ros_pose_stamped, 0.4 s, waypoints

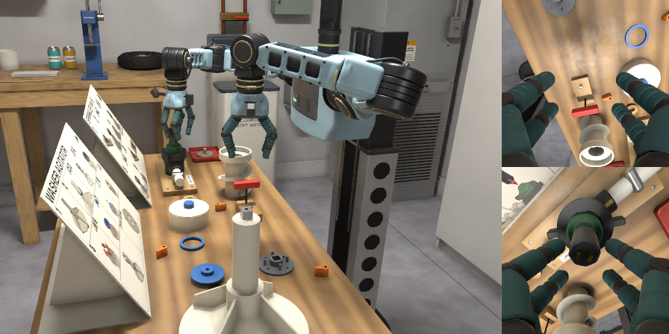R 480 -107 154, 0 0 -100, -64 -77 0, 38, tips 19 -27 131, 19 27 131, -19 27 131, -19 -27 131. L 370 300 229, 0 -1 -100, 97 -25 0, 59, tips 19 38 131, 19 -38 131, -19 -38 131, -19 38 131. Base. Camera 636 1230 568, -26 -89 -37, -96 27 2
right_pose: {position: {x: 0.4796, y: -0.1067, z: 0.1545}, orientation: {x: 0.941, y: -0.339, z: 0.002, w: 0.001}}
right_gripper: {position: 0.0380}
right_thumb: {thumb_x: 0.0189, thumb_y: -0.0270, thumb_z: 0.1314}
right_index: {index_x: 0.0186, index_y: 0.0272, index_z: 0.1312}
right_middle: {middle_x: -0.0186, middle_y: 0.0267, middle_z: 0.1313}
right_ring: {ring_x: -0.0186, ring_y: -0.0267, ring_z: 0.1309}
left_pose: {position: {x: 0.3700, y: 0.2999, z: 0.2291}, orientation: {x: 0.792, y: 0.611, z: -0.003, w: 0.002}}
left_gripper: {position: 0.0591}
left_thumb: {thumb_x: 0.0186, thumb_y: 0.0376, thumb_z: 0.1310}
left_index: {index_x: 0.0186, index_y: -0.0378, index_z: 0.1313}
left_middle: {middle_x: -0.0186, middle_y: -0.0377, middle_z: 0.1313}
left_ring: {ring_x: -0.0186, ring_y: 0.0375, ring_z: 0.1312}
base: {forward: 0.0000, left: 0.0000, turn_left: 0.000}

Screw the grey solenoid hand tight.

right_pose: {position: {x: 0.4754, y: -0.1205, z: 0.1547}, orientation: {x: 0.999, y: 0.034, z: 0.002, w: 0.000}}
right_gripper: {position: 0.0381}
right_thumb: {thumb_x: 0.0189, thumb_y: -0.0270, thumb_z: 0.1309}
right_index: {index_x: 0.0186, index_y: 0.0271, index_z: 0.1315}
right_middle: {middle_x: -0.0186, middle_y: 0.0270, middle_z: 0.1313}
right_ring: {ring_x: -0.0186, ring_y: -0.0269, ring_z: 0.1310}
left_pose: {position: {x: 0.3702, y: 0.3001, z: 0.2290}, orientation: {x: 0.792, y: 0.611, z: -0.002, w: 0.001}}
left_gripper: {position: 0.0596}
left_thumb: {thumb_x: 0.0185, thumb_y: 0.0375, thumb_z: 0.1310}
left_index: {index_x: 0.0186, index_y: -0.0375, index_z: 0.1313}
left_middle: {middle_x: -0.0186, middle_y: -0.0375, middle_z: 0.1313}
left_ring: {ring_x: -0.0186, ring_y: 0.0373, ring_z: 0.1312}
base: {forward: 0.0000, left: 0.0001, turn_left: 0.000}
